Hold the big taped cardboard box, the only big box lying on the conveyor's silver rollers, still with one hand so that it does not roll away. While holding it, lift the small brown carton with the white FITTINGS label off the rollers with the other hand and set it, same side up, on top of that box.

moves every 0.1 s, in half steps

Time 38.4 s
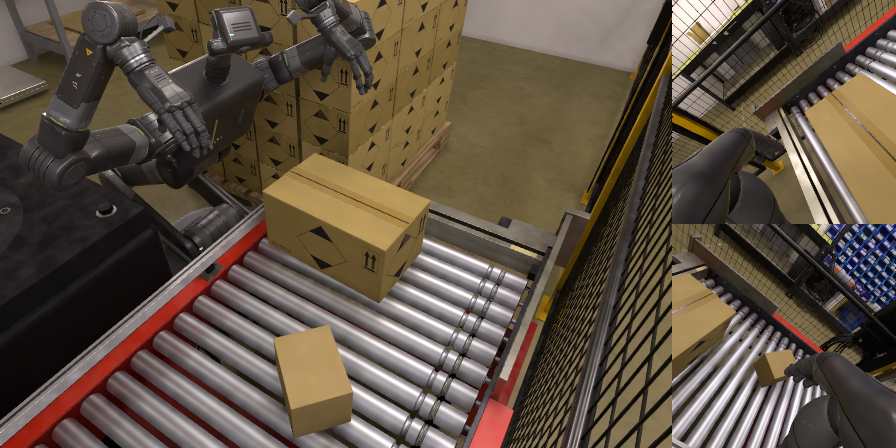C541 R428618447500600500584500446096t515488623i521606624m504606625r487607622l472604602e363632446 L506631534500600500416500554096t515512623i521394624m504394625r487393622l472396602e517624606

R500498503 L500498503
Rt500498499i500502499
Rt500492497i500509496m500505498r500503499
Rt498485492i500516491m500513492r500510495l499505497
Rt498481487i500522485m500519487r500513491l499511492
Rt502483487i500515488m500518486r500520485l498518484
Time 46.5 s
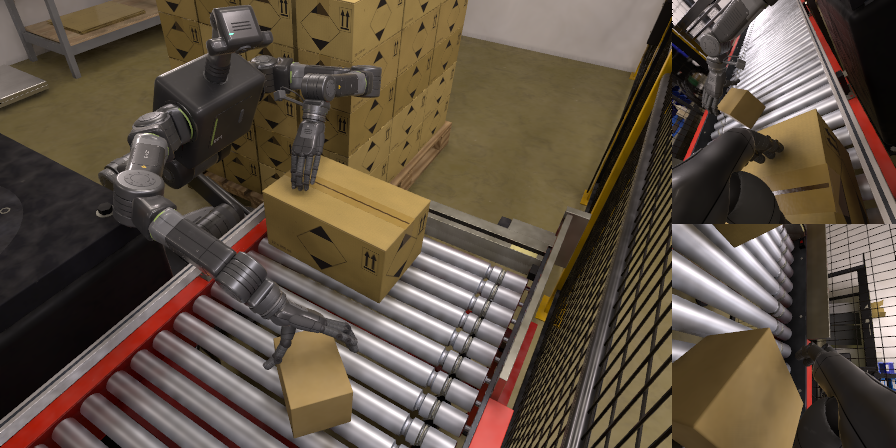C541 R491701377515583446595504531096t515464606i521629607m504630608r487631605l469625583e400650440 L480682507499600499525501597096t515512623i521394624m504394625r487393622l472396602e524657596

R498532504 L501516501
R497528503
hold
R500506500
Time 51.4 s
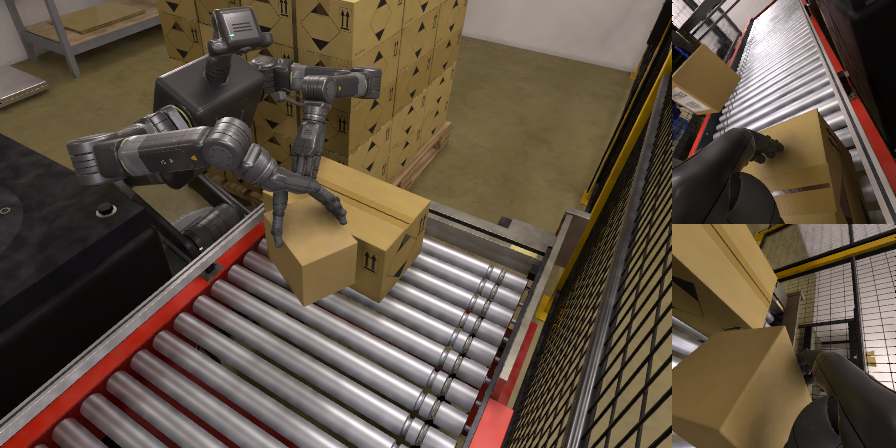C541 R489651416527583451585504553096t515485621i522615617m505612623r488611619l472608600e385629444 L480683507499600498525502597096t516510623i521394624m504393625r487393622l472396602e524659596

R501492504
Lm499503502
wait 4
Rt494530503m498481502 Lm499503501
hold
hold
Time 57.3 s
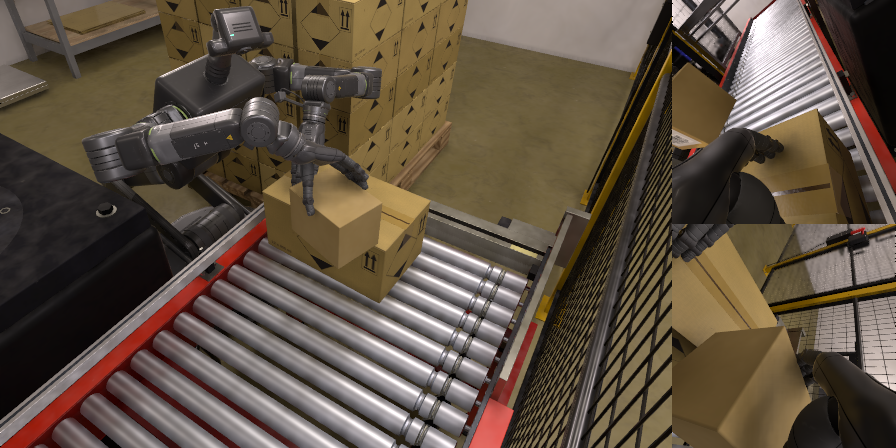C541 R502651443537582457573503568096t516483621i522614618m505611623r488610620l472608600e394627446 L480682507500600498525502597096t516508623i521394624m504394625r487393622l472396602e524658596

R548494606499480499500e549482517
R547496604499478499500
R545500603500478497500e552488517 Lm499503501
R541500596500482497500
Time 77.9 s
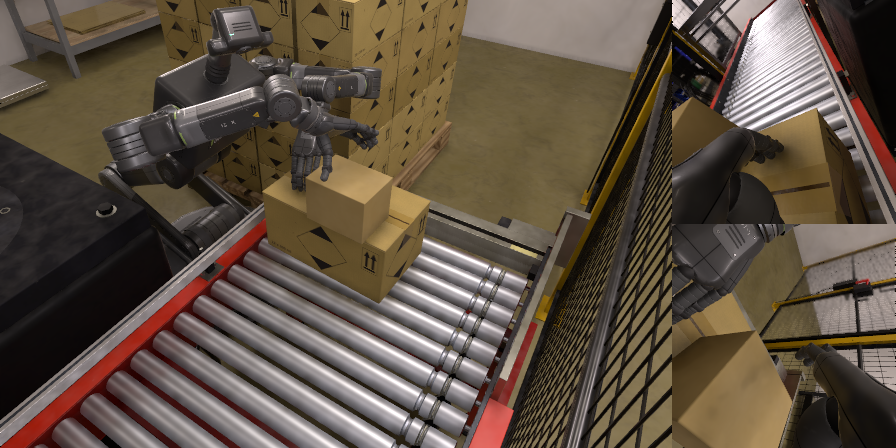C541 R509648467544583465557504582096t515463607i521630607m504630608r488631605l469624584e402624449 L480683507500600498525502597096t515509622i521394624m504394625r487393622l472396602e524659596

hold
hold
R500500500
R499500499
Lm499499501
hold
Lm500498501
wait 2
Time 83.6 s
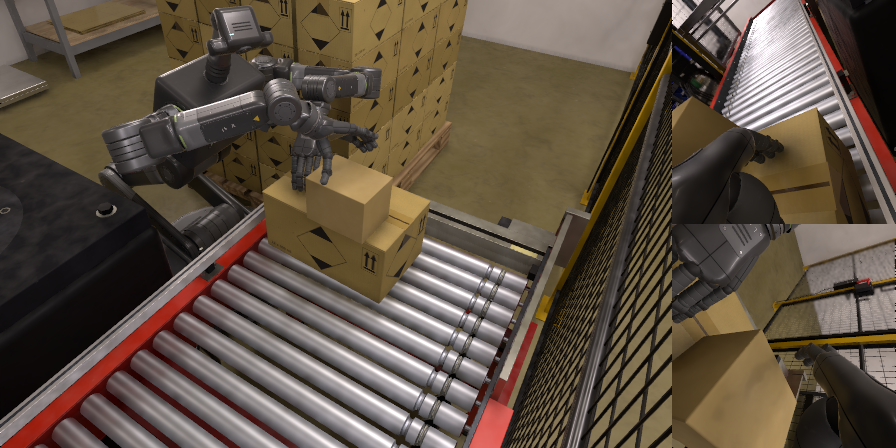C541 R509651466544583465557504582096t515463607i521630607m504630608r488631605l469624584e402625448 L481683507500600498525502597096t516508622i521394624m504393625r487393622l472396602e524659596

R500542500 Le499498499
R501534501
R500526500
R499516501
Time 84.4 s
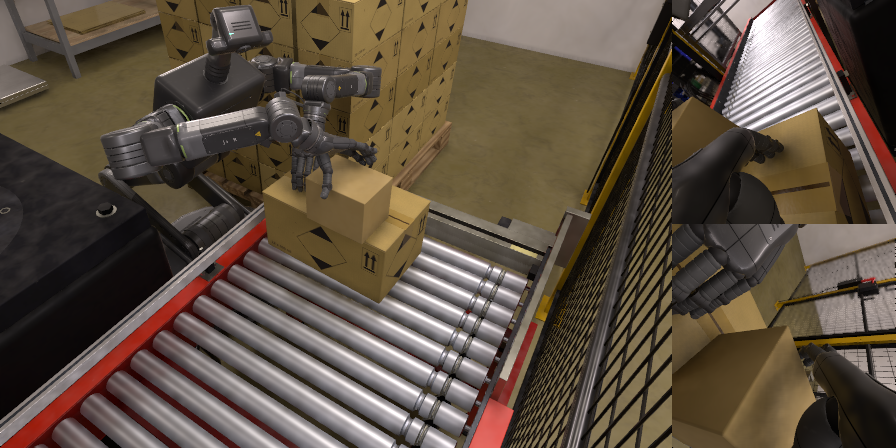C541 R509659466544583465557504582096t515464607i521629608m504630609r488630605l469624585e401627447 L480683507500600498525502597096t516508622i521394624m504393625r487393622l472396602e524658597

Rm500495504r500494505l502495505 Lm500500501
Rt500504503i500495504m500494504r500495504l501494506
Rt500498497i500495504m500494504r500495504l500494505
Ri500495504m500495504r500495504l500495504 Lm500501501
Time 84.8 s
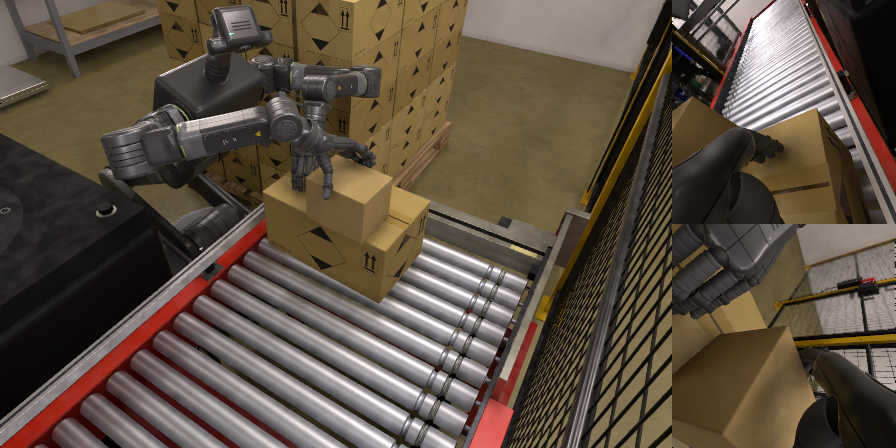C541 R509659466544583465557504582096t515467610i521622613m504623615r488623611l472614595e401627447 L480683507500600498525502597096t516508622i521394624m504393625r487393622l472396602e524658597

Ri500501500m500495504r500495504l500495504 Lt499500501
Ri500501499m500495504r500495504l500495504
Rm500495504r500494504l500495504 Lt499500500
R500498500m500495503r500494504l500495503 L498510504
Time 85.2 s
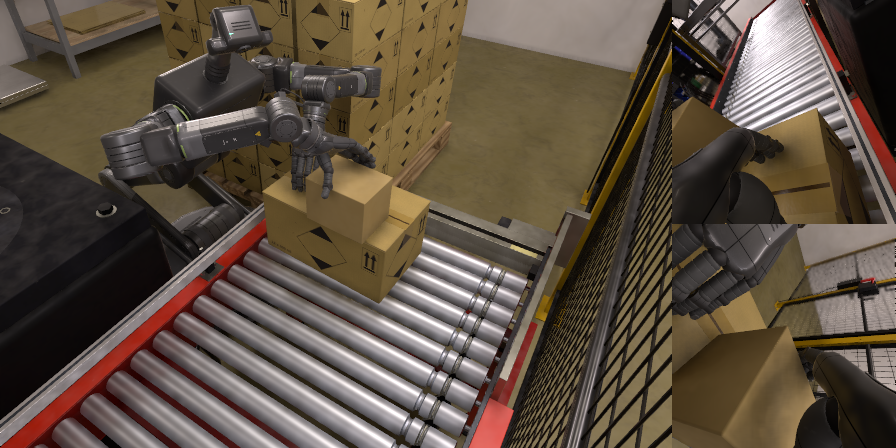C541 R509659466544583465557504582096t515465607i521623613m504617620r488617616l472608600e401627447 L480683507500600498525502597096t516508623i521394624m504393625r487393622l472396602e524658596

Rm500494503r499494503l500494504
Rm500499500r499497502l500498501
Rt500511507i500492504m500495501r500498500l500506496 Lm500502500
Rt501523513i500484507m500491501r500498500
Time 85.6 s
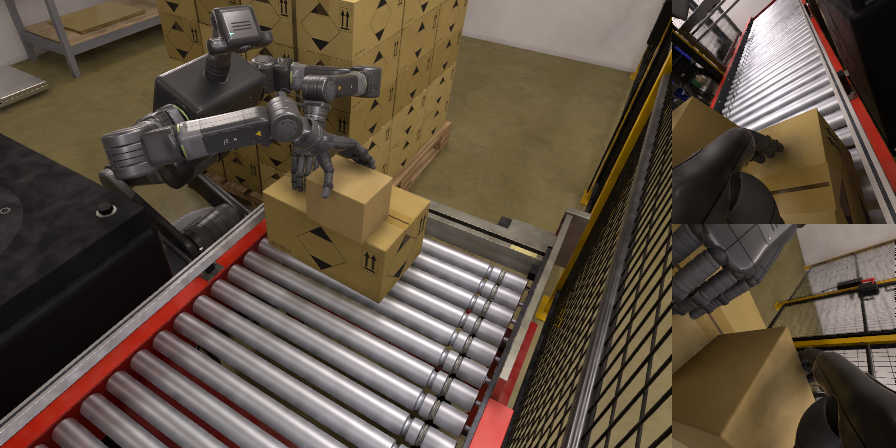C541 R509659466544583466557504582096t515467609i521621614m504614621r488613618l472603603e401627447 L480683507500600498525502597096t516508623i521394624m504392625r487393622l472396602e524658597

Rt501532515i499479507m500487502
Rt502528511m500488502r500494502
Rt501531508i500478508m500480504r500492502l500497502 Lm501503501
Rt501530507l500495503
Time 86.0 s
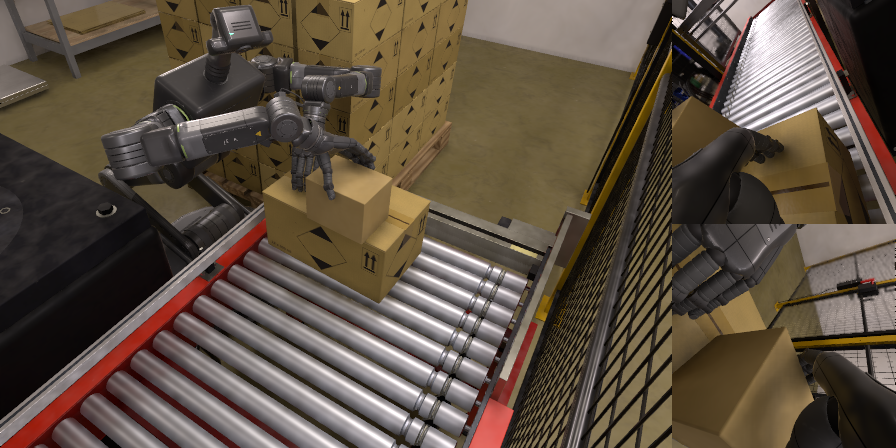C541 R509659466544583466557504582096t515481619i520613617m504611622r488611619l472609599e401627447 L480683507500600498525502597096t516508622i521394624m504392624r487393622l472396602e524658596

Ri500480507m500480504r500494502
Rt500531507m500482503 Lm501504502
Ri500480506
hold
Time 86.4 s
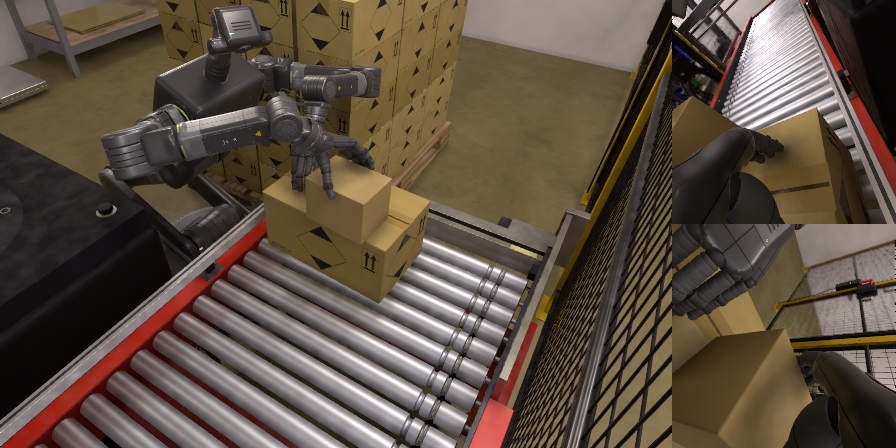C541 R509659467545583466557503582096t515480619i520612619m504609624r488609620l473601604e401627447 L480683507500600498524502597096t516508622i521394624m504392625r487393622l472396602e524658596

Rt499530506r500494502
Lm500505502
hold
Rt499528505r500492502
hold
hold
Rt498527505m500481502r501491503 Lm501505501
hold
Rt497526505i501478507
Rt497525505r500489503
Lm501506501
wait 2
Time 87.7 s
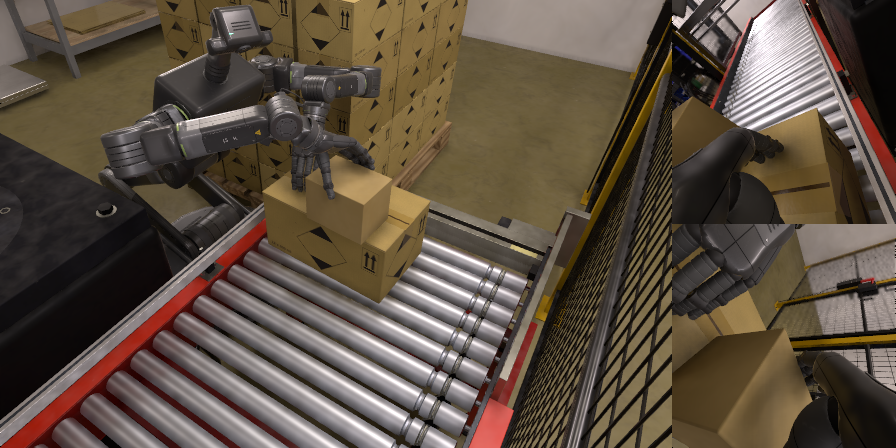C541 R509658466544583465557504582096t515480620i520613619m504609624r487609620l473601604e401627447 L480683507500600498525502597096t515509622i521394624m504393625r487393622l472396602e524658597

hold
hold
Ri501477506m500481502r501489503
hold
hold
Rm500481502r500487503 Lm501507502
hold
hold
Lt500499500
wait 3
Lm500508502
hold
hold
Ri502478506m500480502r501486503
hold
hold
Lm501508501
hold
hold
R499496501
R501488504
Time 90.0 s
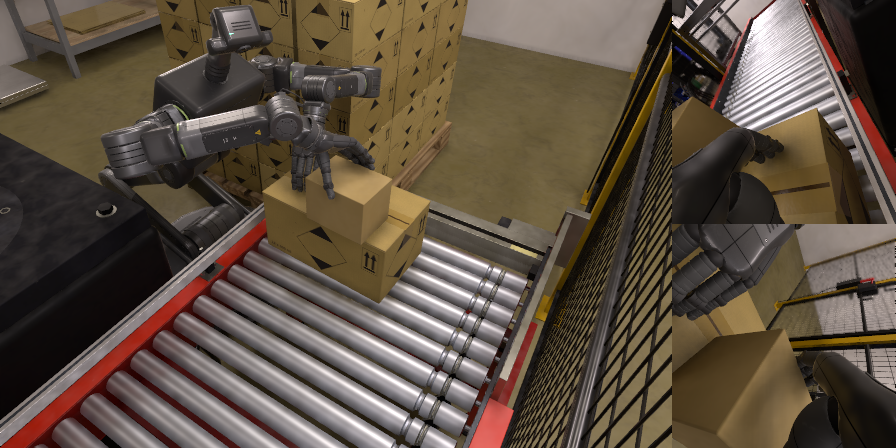C541 R509658467544583466557504582096t515480620i521612619m504609624r488608621l473602603e401627447 L480683507500600498525502597096t516509622i521394624m504393625r487393622l472396602e524658596

R509482516 Lm501509502
R519480529
R529480545i500480506r500485504 Lm500508502
R533484549
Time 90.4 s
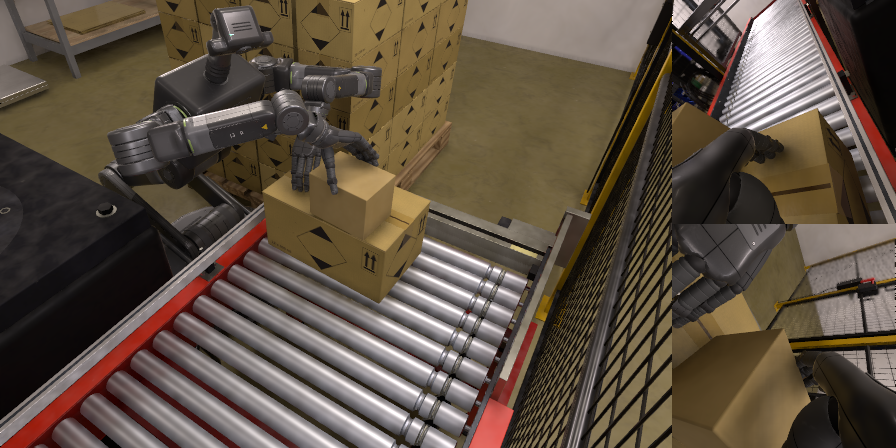C541 R512657471544583466557504582096t518479619i522611619m505608625r488606622l473602603e405625449 L480682507500600498525502597096t516509622i521394624m504394625r487393622l472396602e524658596

R530486549e536482521
R526492545m500482502r500487503
R517500536
R512512524t492527506 Lm500507502
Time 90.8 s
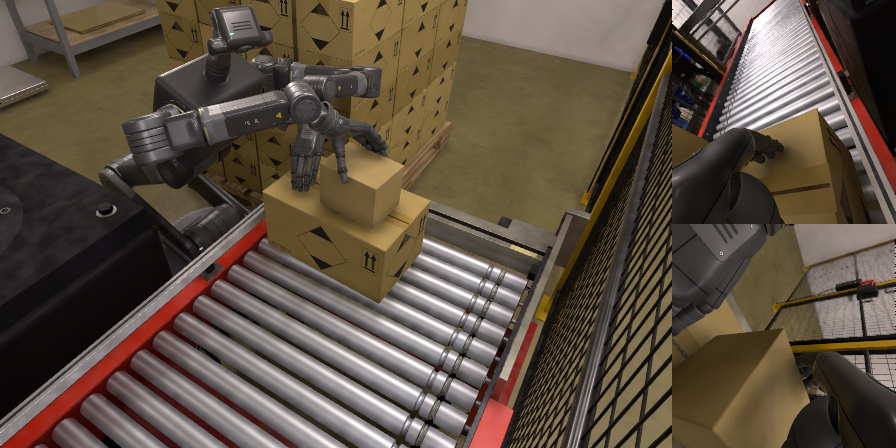C541 R518656479544583465557504582096t519479619i521611620m505607625r488606622l473603603e411622452 L480682507500600498525502597096t515508622i521394624m504394625r487393622l472396602e524658596

R505514511
R501510504 Lt500500501
R499508501 Lt500501501
Rt493528506i501480505r501488502 Lt500502500
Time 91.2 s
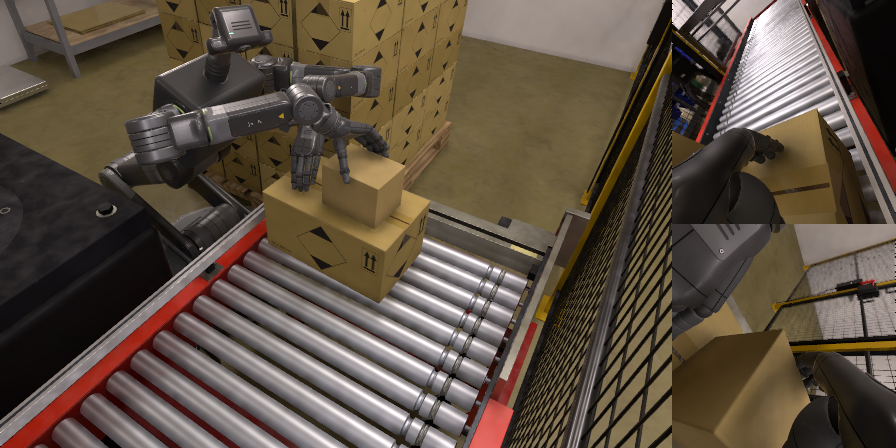C541 R518658480544582465557504582096t516478619i521611620m505607626r488606622l472603603e412622453 L480682507500600498525502597096t515508623i521394624m504394626r487393622l472396602e524658597

hold
R500506500 Lt500501500m501506501
Lt500499500
hold
Lt501498500m501505501
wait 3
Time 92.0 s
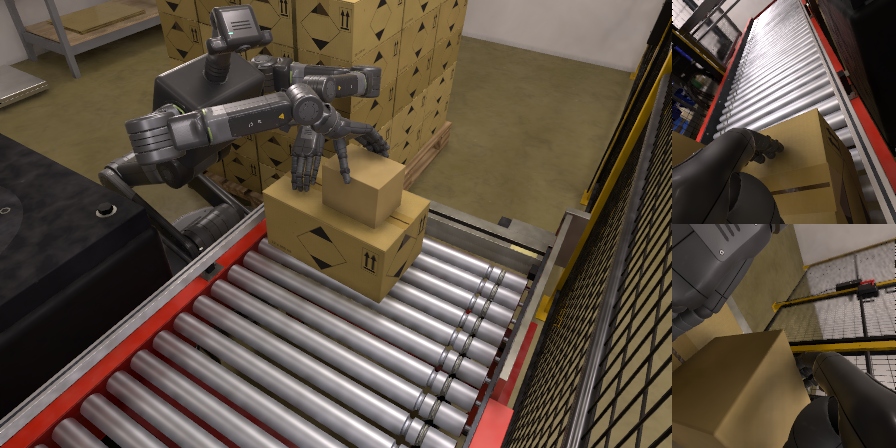C541 R518658480544583465557504582096t515478619i521610620m505607626r488606622l472603603e412623453 L480683507500600498525502597096t516509623i521394624m504394625r487393622l472396602e524658597

Lm500505501
hold
hold
hold
hold
hold
hold
Lm500504502
hold
hold
Lt500499500
Rt497527506m499482501r500488503
Lm500504501
hold
hold
hold
Lm500503501
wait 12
Lm500502501
hold
hold
hold
hold
hold
hold
hold
Lm501502501
hold
hold
R500510500t498526507i501483505m499484502r500490502
Rt498510504i500493503m500493501r500496501l500501500
Rt500500499i500501500m500501500r500501500
Rt501500500i500501499m500502499r500502499 Lm500502501
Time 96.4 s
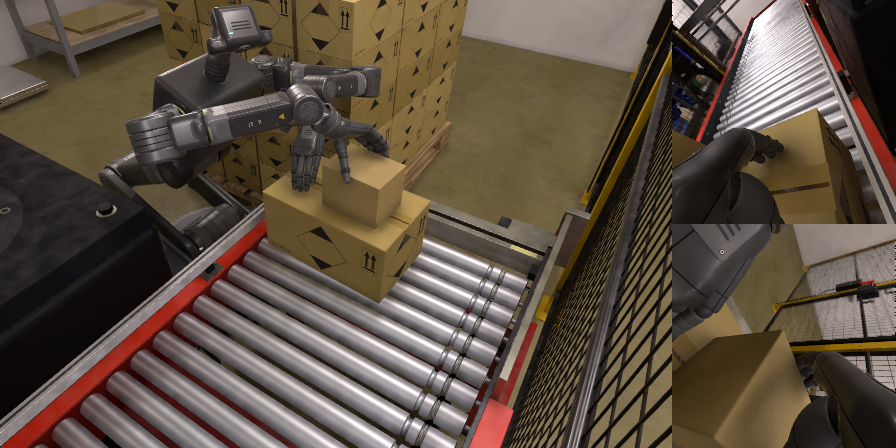C541 R519658481545583465557504582096t514475617i521611620m504607626r488607622l472603603e412623453 L481683507500600498525502597096t516508622i521394624m504394625r487393622l472396602e524658597

Rt501501500i501501499m500502499r500502499l500501499
Rt500500499i501501498m500502498r500502498l500502499
Rt501497497i501504497m500505497r500505497l500505497
Rt501494495i500514491m500512492r500513491l500512491
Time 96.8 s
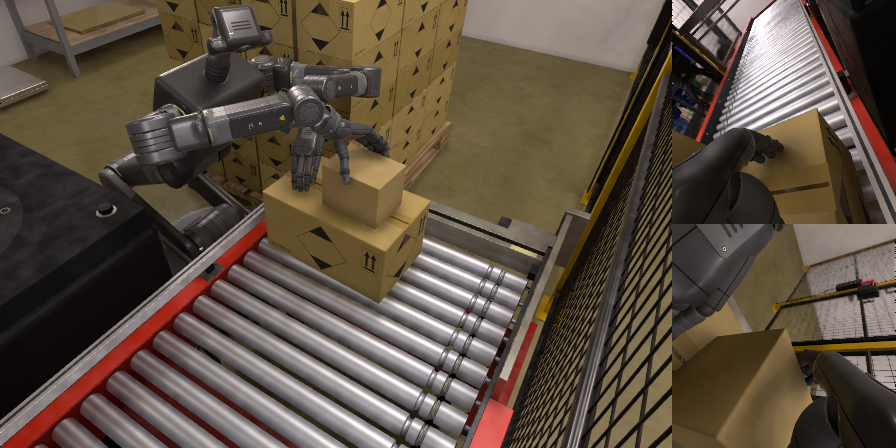C541 R519659480544583465557504582096t514474616i521614617m504611623r488610620l472606601e412623452 L480683507500600498525502597096t516509622i521394624m504394625r487393622l472396602e524658597

R500504500500500500500t500489490i500518487m500517487r500514490l499514488
Rt499489487i500512491m500512490r500514489l497515485
R499500501t500492489i500504497m500510491
Rt500496492r500507494 Lm500501501
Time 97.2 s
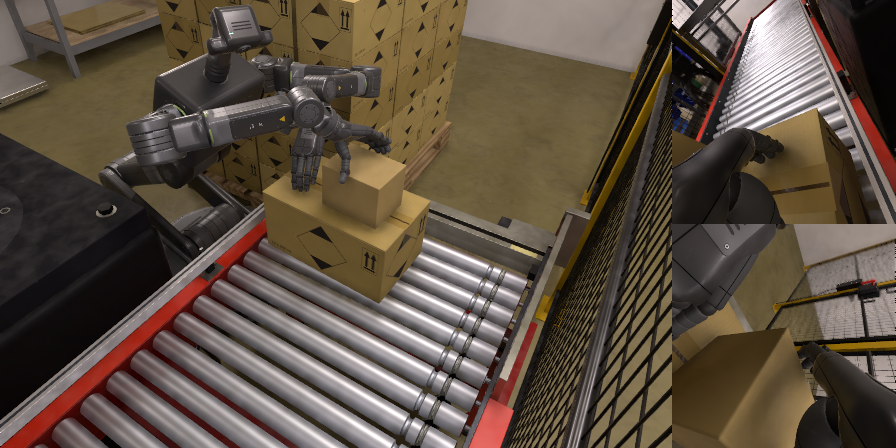C541 R519660480544583465557504582096t514463605i521630606m504627611r488627608l470621588e412623452 L480683507500600498525502597096t516509622i521394624m504394625r487393622l472396602e524658597

R497498500t501497494
R496482498t502497495l499503496
R494462497t503498497r500501499e498488507 Lt499499500
R486438491t503499500 L497496503
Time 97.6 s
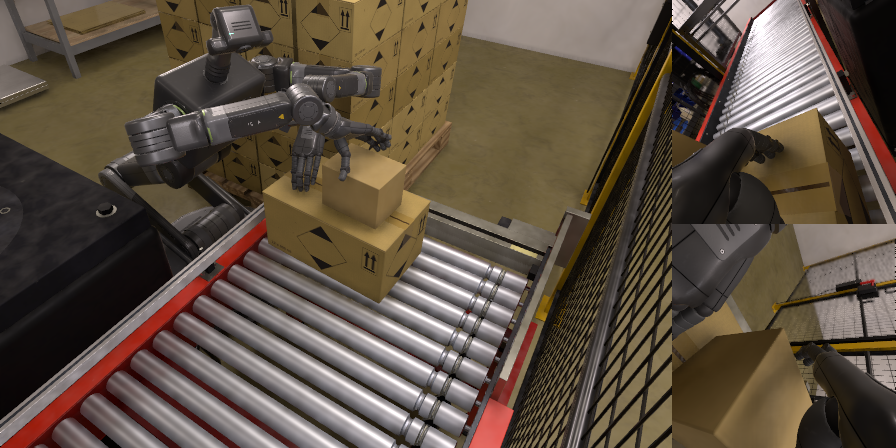C541 R518656480544583465557504582096t512464605i521630607m504630608r488630605l470623586e411622453 L481683507500600498525502597096t516508622i521394624m504394625r487393622l472396602e524658597

R474426484t503500501 L496478504
R458420471e469484499 L493452507t500502501
R442422459 L487430512t500504501
R431428450 L478420518m500499499
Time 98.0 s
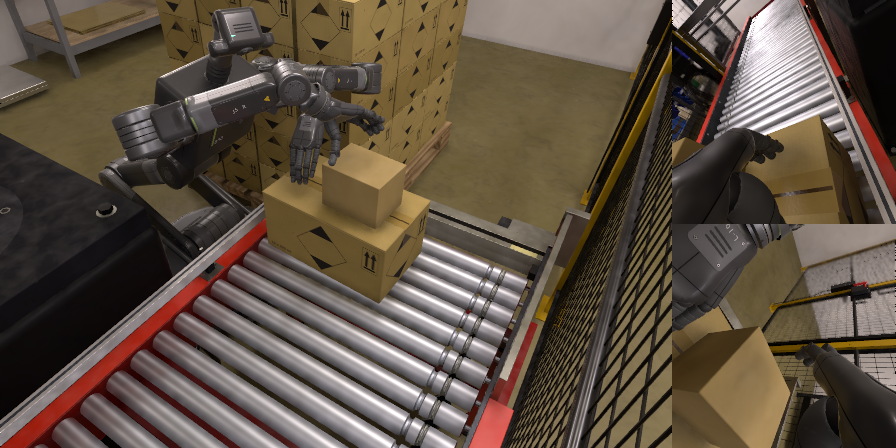C541 R511642474545583465557504582096t515464606i521630607m504631608r488631604l470623586e405619453 L479675508500600499525501597096t515510623i521394624m504395626r487393622l472396602e524653595

R425438447e452516479 L471420522t500502500e492448497
R429450449 L467428526
R436460453e467526479 L465436527
R444468459 L465448525
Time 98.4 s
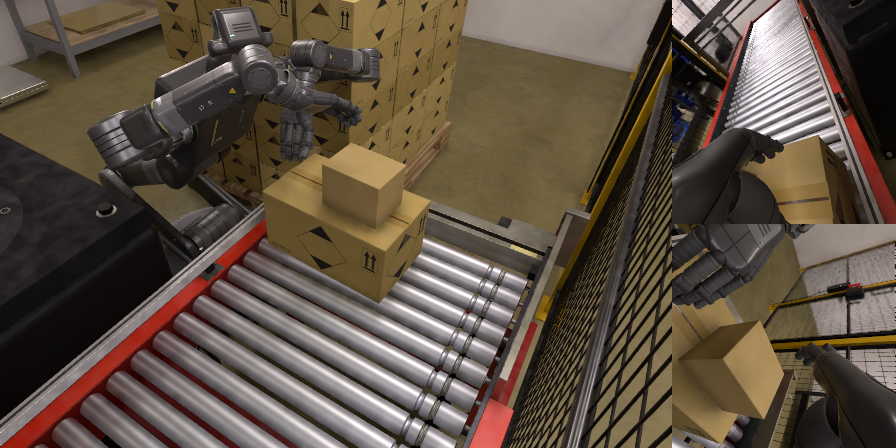C541 R497632464545583466557503582096t515464606i521630607m504631608r488631604l470623586e396622448 L473661513500600500525500597096t515512623i521394624m504394625r487393622l472396602e522643595

R454474466 L470458523
R471484478 L480474516
hold
R499498501
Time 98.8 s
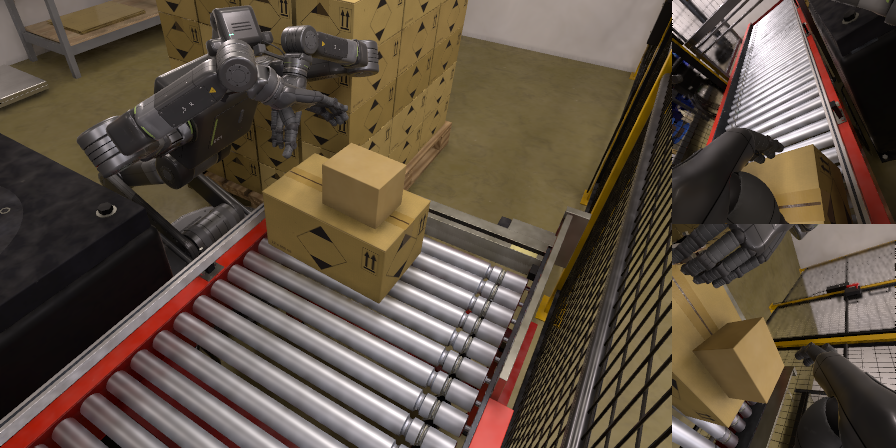C541 R491628458545583466557503582096t515464606i521630607m504631608r488631604l470623586e392624447 L469655516500600500525500597096t515512623i521394624m504394625r487393622l472396602e521639594

hold
hold
hold
hold
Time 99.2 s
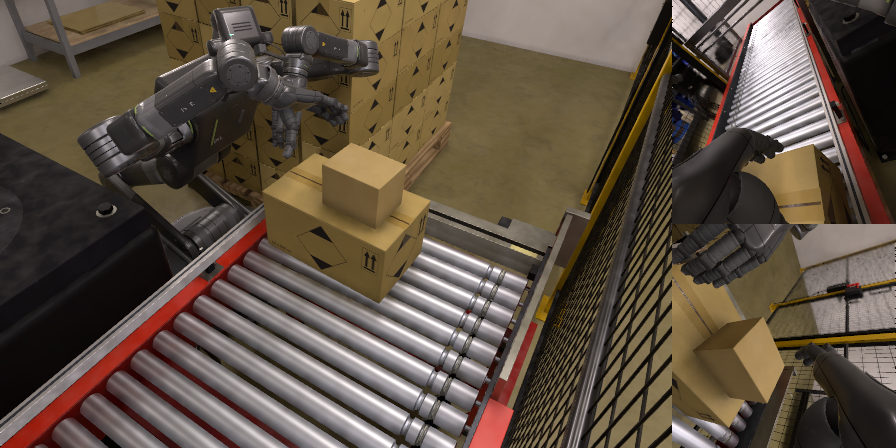C541 R491628458544583466557503582096t515464606i521630607m504631608r488631604l470623586e392624447 L469655516500600500525500597096t515512623i521394624m504394625r487393622l472396602e521639594

hold
hold
hold
hold
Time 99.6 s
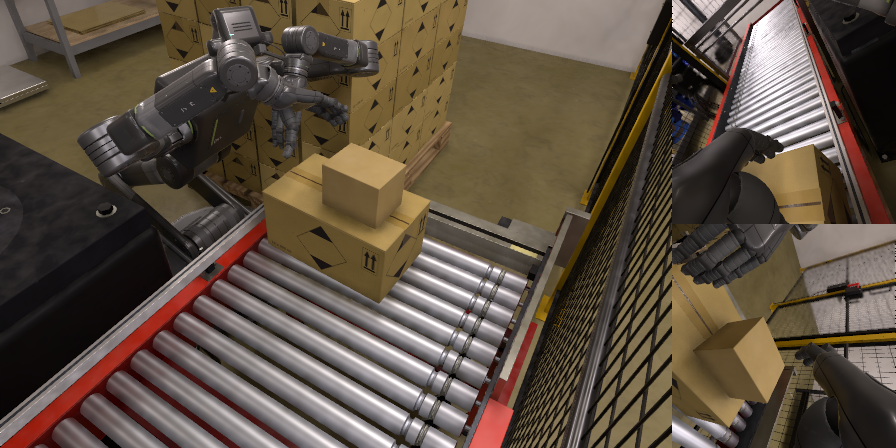C541 R491628458544583466557504582096t515464606i521630607m504631608r488631604l470623586e392624447 L469655516500600500525500597096t515512623i521394624m504394625r487393622l472396602e521639594

done
